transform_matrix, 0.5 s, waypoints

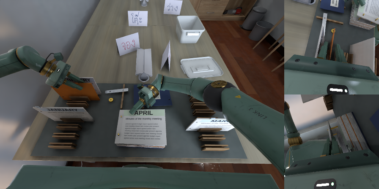R 376 54 848, -75 65 -16, 7 -15 -99, 5. L 490 313 895, 2 -64 -77, -100 -1 -1, 26. Base. Head 2 56. Camera 145 3 1342, 56 2 -83, 3 -100 0
right matrix: 0.662 0.074 -0.745 0.376 0.746 -0.154 0.648 0.054 -0.067 -0.985 -0.158 0.848; gripper: 0.005
left matrix: 0.003 -1.000 0.015 0.490 -0.766 -0.012 -0.643 0.313 0.643 -0.010 -0.766 0.895; gripper: 0.026
base: 0.000 0.000 0.000
head: 0.032 0.980

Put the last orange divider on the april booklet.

right matrix: 0.664 0.074 -0.744 0.376 0.745 -0.158 0.648 0.054 -0.070 -0.985 -0.160 0.848; gripper: 0.026
left matrix: 0.009 -1.000 0.010 0.490 -0.766 -0.013 -0.642 0.313 0.642 -0.002 -0.766 0.895; gripper: 0.000
